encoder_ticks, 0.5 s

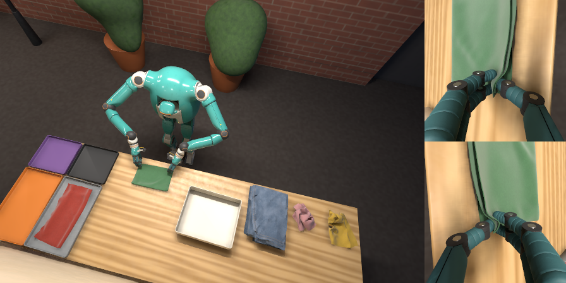R joints 46 50 -55 107 -145 52 -119, 528 -120 829, 58 34 -74, 78 0 62, 0, tips 0 -6 147, 12 4 147, -12 5 148. L joints 46 50 -55 109 -146 53 -116, 518 116 828, 58 -34 -74, -79 0 -62, 0, tips 0 6 146, 12 -6 147, -12 -4 147. Torso joints 486. Base. Camera 1099 491 2483, -48 -7 -87, -23 97 5
2574,2613,1427,3261,402,2634,694,0,0,-6,147,12,4,147,-12,5,148,2570,2615,1420,3285,381,2652,723,0,0,6,146,12,-6,147,-12,-4,147,486,0,0,2048

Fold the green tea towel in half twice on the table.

2595,2610,1427,3242,425,2634,682,4,0,-18,145,12,18,146,-12,18,146,2589,2615,1421,3271,405,2652,712,4,0,18,145,12,-19,146,-12,-18,146,486,0,0,2048
